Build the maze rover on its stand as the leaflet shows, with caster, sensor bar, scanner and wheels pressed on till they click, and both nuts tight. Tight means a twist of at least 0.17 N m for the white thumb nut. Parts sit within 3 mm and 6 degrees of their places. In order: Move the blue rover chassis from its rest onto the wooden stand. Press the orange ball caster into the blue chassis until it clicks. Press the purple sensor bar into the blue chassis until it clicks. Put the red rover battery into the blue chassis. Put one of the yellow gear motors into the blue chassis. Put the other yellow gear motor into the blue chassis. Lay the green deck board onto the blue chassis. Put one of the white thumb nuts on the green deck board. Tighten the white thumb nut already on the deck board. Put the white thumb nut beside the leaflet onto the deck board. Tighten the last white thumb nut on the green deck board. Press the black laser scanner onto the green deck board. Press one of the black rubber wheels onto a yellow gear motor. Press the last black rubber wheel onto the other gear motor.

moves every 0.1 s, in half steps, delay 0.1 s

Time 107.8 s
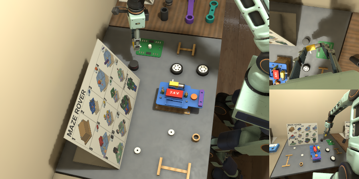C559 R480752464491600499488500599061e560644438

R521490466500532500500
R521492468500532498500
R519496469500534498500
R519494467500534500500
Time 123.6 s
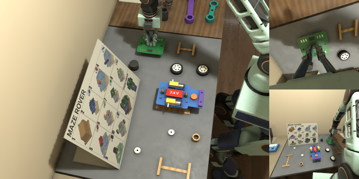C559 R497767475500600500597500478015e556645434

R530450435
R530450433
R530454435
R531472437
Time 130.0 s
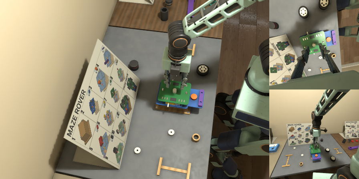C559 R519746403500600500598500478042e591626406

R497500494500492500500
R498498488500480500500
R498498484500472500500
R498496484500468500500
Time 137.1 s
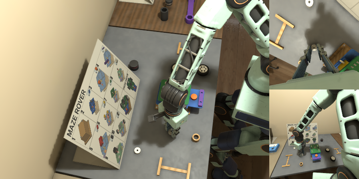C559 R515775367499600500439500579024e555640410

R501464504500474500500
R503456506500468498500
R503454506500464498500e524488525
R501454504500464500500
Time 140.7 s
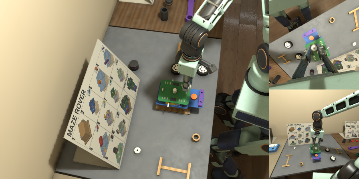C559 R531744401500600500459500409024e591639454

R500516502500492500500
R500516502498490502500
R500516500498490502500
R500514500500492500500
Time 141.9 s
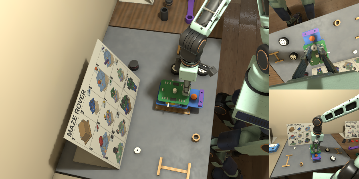C559 R530753401500600500474500403024e585642456

hold
hold
R500502500
R500504500
R500506500
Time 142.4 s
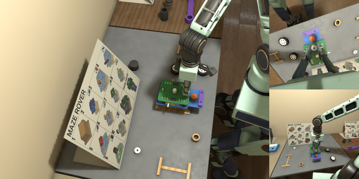C559 R530753401500600500474500403024e585642456

R500506500
R500506500
R500504500
R500502500
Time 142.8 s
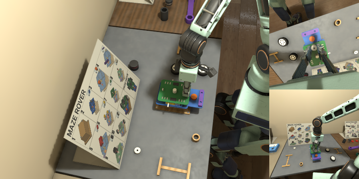C559 R530754401500600500474500403024e585642456

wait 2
R500502500
hold
R502504498
hold
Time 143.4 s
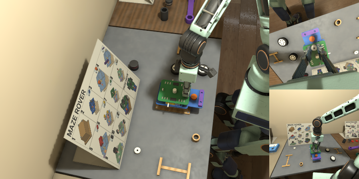C559 R530755401500600500474500403024e584642456

R500504500
hold
R500502500
hold
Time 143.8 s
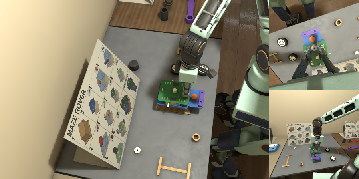C559 R531755401500600500474500403024e584642456

hold
R500502500
R500504500
hold
R500506500
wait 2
R500506500500516500500
R502506500500534500500
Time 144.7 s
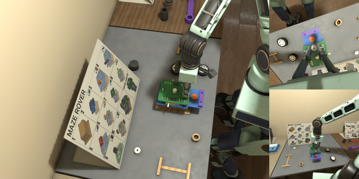C559 R531755401500600500470500405023e584641455

R502506500500558500500
R502506500500578500500
R500506500500586500500
R500506498500588498500
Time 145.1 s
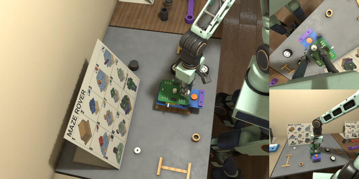C559 R531755401500600499431499427024e587637448

R500506498502588498500
R500506500502588500500
R502506500500590502500
R502504500500590500500
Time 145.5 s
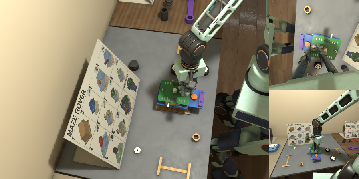C559 R531756401500600499400500493024e591629431

R500504500502590500500
R500504500502588500500
R500504500500588500500
R500504500500588500500
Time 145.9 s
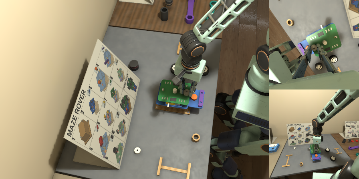C559 R531756400500600500413500550024e592626421

R502504500502588500500
R500506500502586500500
R500504500500568500500
R500504500500544500500
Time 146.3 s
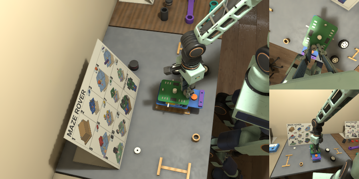C559 R531756400500600500460500591024e593625413

R502504500500524500500
hold
hold
R500504500500516500500
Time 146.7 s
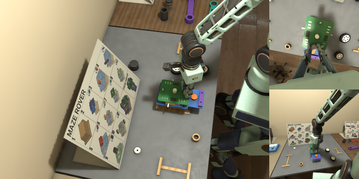C559 R531756400500600500474500596023e594625412

R500504500500534500500
R500504500500550500500
R500504500500562500500
R500504500500566500500
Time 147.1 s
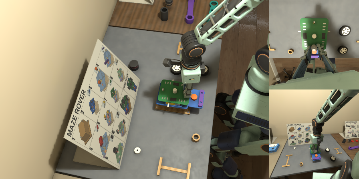C559 R531756400500600500508500600023e594625411

R500504500500568500500
R500504500500568500500
R500504500500568500500
R500504500500556500500
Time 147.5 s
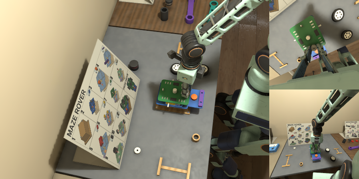C559 R531756400500600500556500583023e594625410

R500504500500542500500
R500504500500522500500
hold
R500504500500502500500
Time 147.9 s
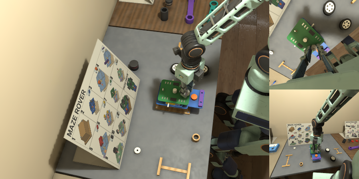C559 R530756400500600500570500571023e594625410

hold
R500504500500502500500
R500504500500516500500
R500504500500534500500
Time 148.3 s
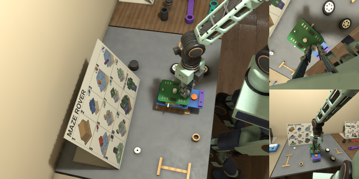C559 R530756400500600500574500567023e594625410

R500504500500558500500
R500504500500578500500
R500504500500586500500
R500504500500586500500
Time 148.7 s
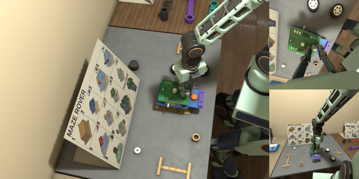C559 R530756400500600500596500528023e594625410

R500504500500568500500
R500504498500546500500
R500504498500524500500
hold
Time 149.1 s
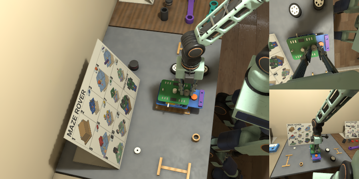C559 R530756400500600500599500484023e594625409

R500504500500502500500
hold
R500504500500504500500
R502504500500516500500
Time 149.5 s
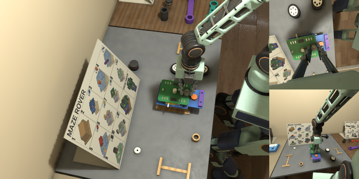C559 R530756400500600500598500482023e594625409

R502504500500532500500
R502504500500554500500
R502504500500570500500
R502504500500578500500
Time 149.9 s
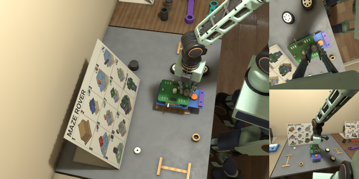C559 R530756400500600500588500453024e594625409

R502504500500574500500
R500504500500562500500
R500504500500544500500
R500504500500522500500
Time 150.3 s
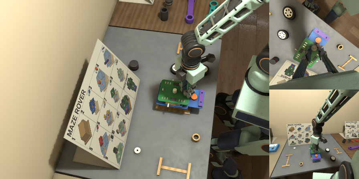C559 R530756401500600500556500417024e594625409

R500504500500508500500
hold
hold
R500504500500500500514
R500504500500500500509
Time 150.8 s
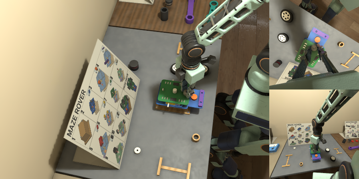C559 R530756401500600500550500413023e594625409

hold
hold
hold
hold
R500500500500484500500
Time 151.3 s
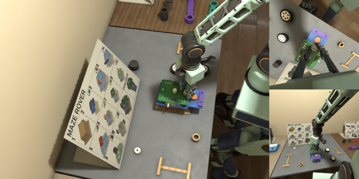C559 R530756401500600500550500413033e593625409

R500498498500466500500
R500498498500440500500
R500500500500416500500
R500500500500404500500
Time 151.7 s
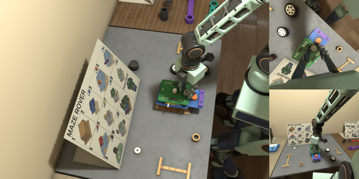C559 R530756400500600500577500436033e594625409

R500500500500404500500e499502508
R500500500500404500500
R500500502500402500500
R500500500500402500500
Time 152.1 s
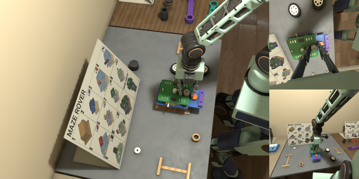C559 R530756400500600500600500494033e594625410

R500500500500404500500
R500500502500404500500
R500500500500406500500
R500500498500404500500
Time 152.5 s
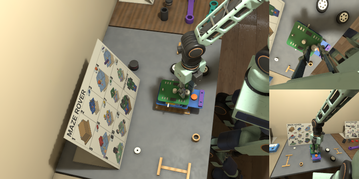C559 R530756400500600500572500570033e594625410

R500500500500402500500
R500500500500404500500e500500510
R500500500500404500500
R500500500500406500500
